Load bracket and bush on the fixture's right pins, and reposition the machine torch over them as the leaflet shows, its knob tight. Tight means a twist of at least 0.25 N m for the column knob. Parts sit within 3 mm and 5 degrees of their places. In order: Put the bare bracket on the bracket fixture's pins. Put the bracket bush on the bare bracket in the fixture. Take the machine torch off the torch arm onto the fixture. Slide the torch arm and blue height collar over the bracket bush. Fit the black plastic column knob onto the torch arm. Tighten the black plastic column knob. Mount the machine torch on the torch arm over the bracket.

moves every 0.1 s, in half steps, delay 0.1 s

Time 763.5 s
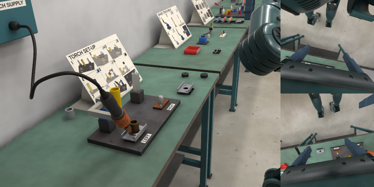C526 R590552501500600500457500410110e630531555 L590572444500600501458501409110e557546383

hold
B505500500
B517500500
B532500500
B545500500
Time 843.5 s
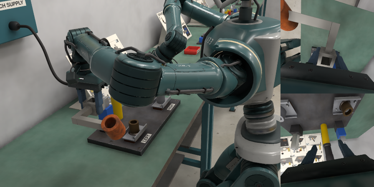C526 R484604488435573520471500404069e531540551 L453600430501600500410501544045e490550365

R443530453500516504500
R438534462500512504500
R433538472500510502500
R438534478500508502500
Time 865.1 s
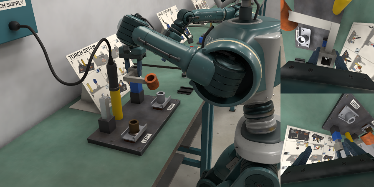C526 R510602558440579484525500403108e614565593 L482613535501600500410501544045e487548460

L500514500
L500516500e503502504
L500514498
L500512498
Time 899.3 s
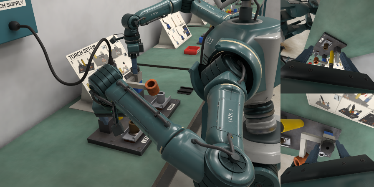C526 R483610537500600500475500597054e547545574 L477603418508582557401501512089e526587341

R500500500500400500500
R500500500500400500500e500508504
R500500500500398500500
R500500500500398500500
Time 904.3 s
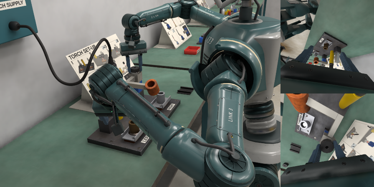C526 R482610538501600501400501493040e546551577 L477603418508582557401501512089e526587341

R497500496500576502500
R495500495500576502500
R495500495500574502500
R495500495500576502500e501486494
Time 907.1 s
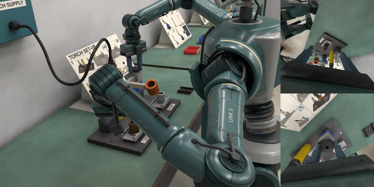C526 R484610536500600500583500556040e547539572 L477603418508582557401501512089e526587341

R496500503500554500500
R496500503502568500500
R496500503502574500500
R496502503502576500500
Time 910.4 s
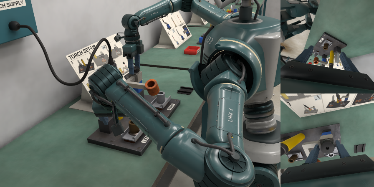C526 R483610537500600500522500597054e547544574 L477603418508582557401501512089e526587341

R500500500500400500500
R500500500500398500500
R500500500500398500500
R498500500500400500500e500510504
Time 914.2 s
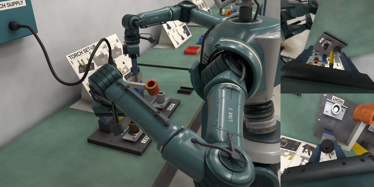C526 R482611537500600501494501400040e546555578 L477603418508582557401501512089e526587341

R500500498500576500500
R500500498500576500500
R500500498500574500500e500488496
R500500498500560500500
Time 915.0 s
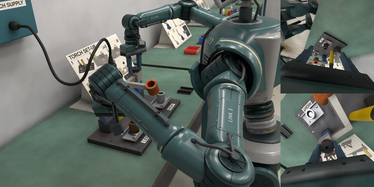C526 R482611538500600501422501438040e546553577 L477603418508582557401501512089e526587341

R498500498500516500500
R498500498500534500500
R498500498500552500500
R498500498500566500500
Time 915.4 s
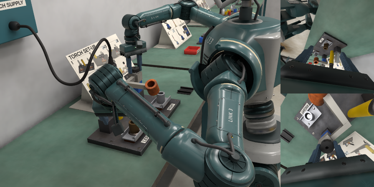C526 R482611538500600500414501449040e546553577 L477603418508582557401501512089e526587341

R498500498500574500500e500486496
R496500498500576500500
R496500498500576500500
R496500498500572502500
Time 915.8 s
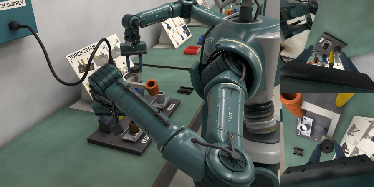C526 R482611538501600500400501500040e546551577 L477603418508582557401501512089e526587341

R496500498500560502500
R497500496500544502500
R497500496500522502500
hold
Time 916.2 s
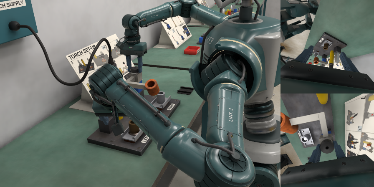C526 R483611538501600500411501545040e546549576 L477603418508582557401501512089e526587341

hold
R496500498500516502500
R496500498500534502500
R496500498500552502500e501486494
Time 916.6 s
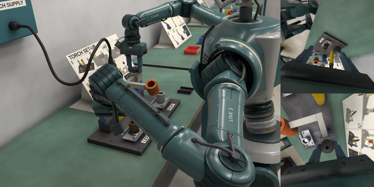C526 R483611538501600500414501551040e546549576 L477603418508582557401501512089e526587341

R494500497500568502500
R494500497500574502500
R494500497500574502500
R494500497500576502500
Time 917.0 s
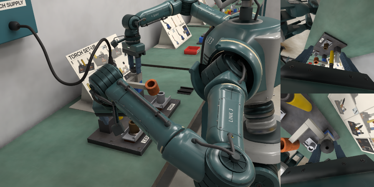C526 R484611538501600500452501588040e547547575 L477603418507582557401501512089e526587341

R494500497500574502500
R494500497500560502500
R494500499500544502500
R494500499500524502500
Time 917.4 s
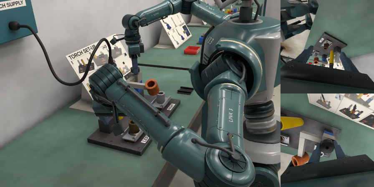C526 R484611537500600499499501600040e547545575 L477603418507582557401501512089e526587341

Re498492496
hold
hold
R494500499500514502500
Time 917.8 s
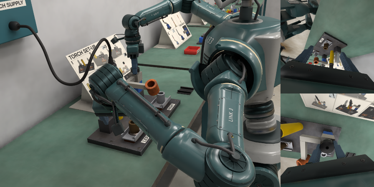C526 R484611537500600499506501600040e547544574 L477603418508582557401501512089e526587341

R494500499500534502500
R494500499500554502500
R494500499502566502500
R496500500502574502500
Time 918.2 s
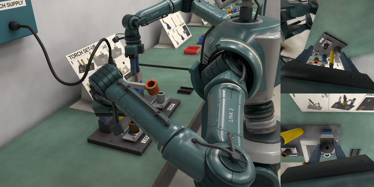C526 R484611537500600499530501595040e547543574 L477603418508582557401501512089e526587341

R496500500500576500500
R496500502500576500500e501482490
R496500502500572502500
R496500502500560502500
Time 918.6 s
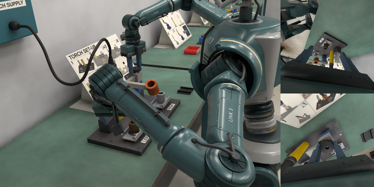C526 R484611536500600500581500559040e547539572 L477603418508582557401501512089e526587341

R496500502500544500500
R496500502502524500500
hold
hold
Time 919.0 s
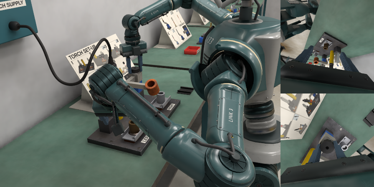C526 R483611536500600500593500535040e547538571 L477603418508582557401501512089e526587341

R498500502500516502500
R498500502500534500500
R496500502500552500500
R496500502500568500500
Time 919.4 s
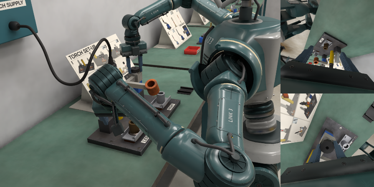C526 R483611536500600500597500524040e547538571 L477603418508582557401501512089e526587341

R498500502500574500500
R498500502500576500500
R498500502500576500500e500478484
R498500502500574500500
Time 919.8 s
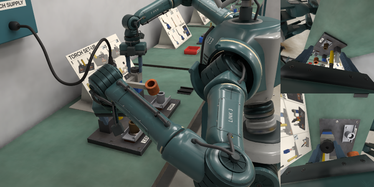C526 R483611536500600500593500464040e547534568 L477603418508582557401501512089e526587341

R498500502502562500500
R498500502502542500500
R498500502500522500500
hold
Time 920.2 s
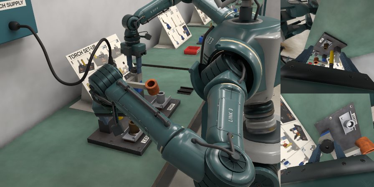C526 R482611536500600500572500430040e547531566 L477603418508582557401501512089e526587341

hold
R498500502500500500514
hold
hold
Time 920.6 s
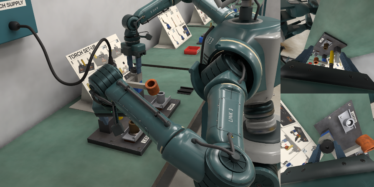C526 R482611536500600500570500429044e547531566 L477603418508582557401501512089e526587341

hold
hold
hold
R500500500500478500500
R500500500500454500500
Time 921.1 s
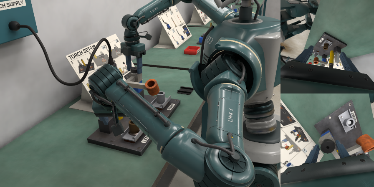C526 R482611536500600500572500431054e547532566 L477603418508582557401501512089e526587341

R500500500500430500500
R500500500500410500500
R500500500500400500500
R502500500500398500500
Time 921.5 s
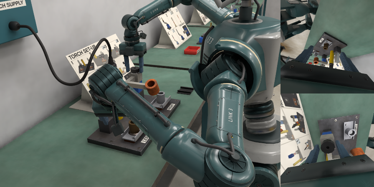C526 R482611536500600500596500472054e547535569 L477603418508582557401501512089e526587341

R500500500500400500500
R500500500500400500500
R500500500500400500500e501514508
R500500498500398500500
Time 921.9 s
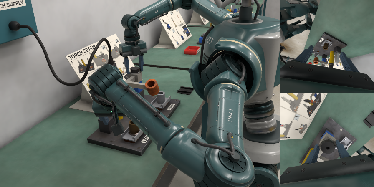C526 R483611536500600500584500555054e547540572 L477603418508582557401501512089e526587341

R500500498500398500500
R500500500500398500500
R500500502500398500500
R500500502500400500500e499512506
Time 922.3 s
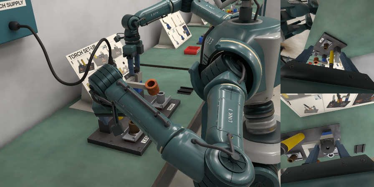C526 R483611537500600500531500595054e547543574 L477603418508582557401501512089e526587341

R500500500500400500500
R500500498500398500500
R500500500500398500500
R500500500500400500500
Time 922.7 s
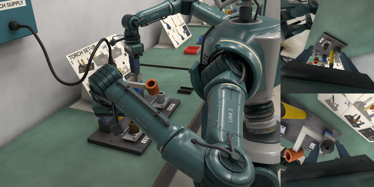C526 R483611537500600500448500585054e546548575 L477603418508582557401501512089e526587341

R500500500500400500500e500510504
R500500500500398500500
R500500500500398500500
R500500500500400500500
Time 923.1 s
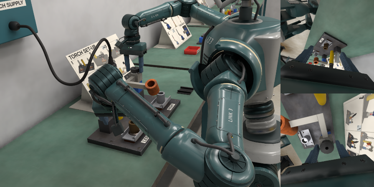C526 R482611538500600500406500534054e546550576 L477603418508582557401501512089e526587341

R500500500500400500500e498508502
R500500500500400498500
R500500500500400500500
R500502500500398500500
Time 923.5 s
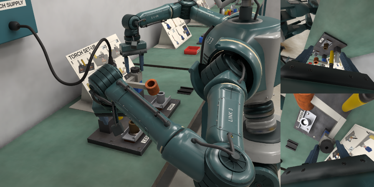C526 R482611537500600500409500460054e546552577 L477603418508582557401501512089e526587341

R500502500500398500500
R498500500500400500500e498506500
R500500500500400500500
R500498498502404500500
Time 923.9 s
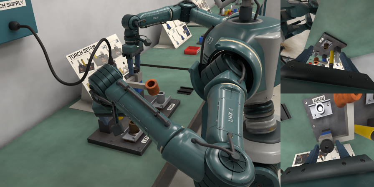C526 R481611537500600500472500404054e546555578 L477603418508582557401501512089e526587341

R502498500502420500500
R500500500500442500500
R500500500500470500500
R500500500500490500500
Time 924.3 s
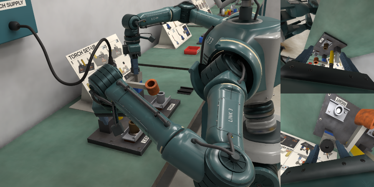C526 R482610536500600501522501402054e545557578 L477603418508582557401501512089e526587341

hold
hold
R500500500500502500495
hold
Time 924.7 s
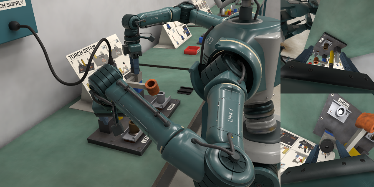C526 R482610536500600501526501403053e545557578 L477603418508582557401501512089e526587341

R500500500500500500495
hold
R500500500500500500495
hold
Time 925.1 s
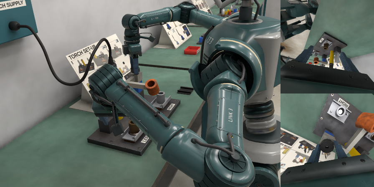C526 R482610536499600501526501403040e545557578 L477603418508582557401501512089e526587341

R500500500500500500495
hold
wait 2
R500500500500514500500
R500500500500532500500
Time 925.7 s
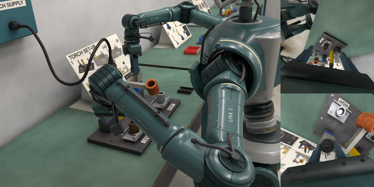C526 R482610536499600501526501403040e545557578 L477603418508582557401501512089e526587341

R500500500500550500500e502488498
R500500500500562500500
R500500498500566500500
R500500498500568500500
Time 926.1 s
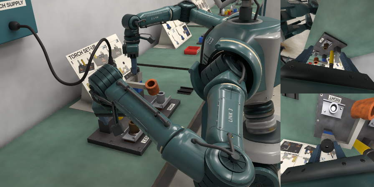C526 R482610537500600501485501401040e546555578 L477603418508582557401501512089e526587341

R500500498500570500500
R500500498500568500500
R500502498500554500500
R500502498500538500500
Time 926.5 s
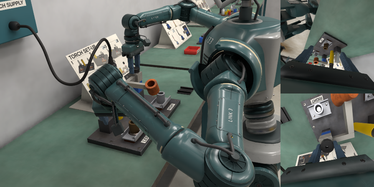C526 R482610537500600501443501418040e546554577 L477603418508582557401501512089e526587341

R500502498500522500500
hold
hold
R498502498500514500500e500492498
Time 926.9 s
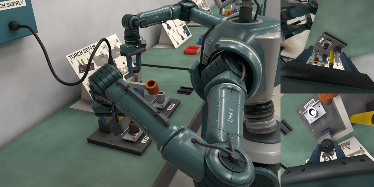C526 R482610538500600501429501430040e546554577 L477603418508582557401501512089e526587341

R498502498500534500500
R498502498500554500500
R498502498500572500500
R498502496500578500500
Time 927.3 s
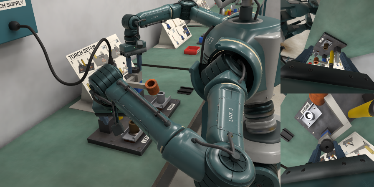C526 R482611538500600501414501449040e546553577 L477603418508582557401501512089e526587341

R498502496500580500500
R498502496500578502500e502486496
R498502496500578502500
R498500496500580502500
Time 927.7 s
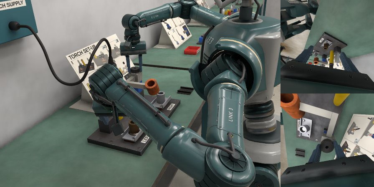C526 R483611538501600500400501506040e546551577 L477603418508582557401501512089e526587341

R497500496500576502500
R497500496500560502500
R497500496500546502500
R497500496500526502500
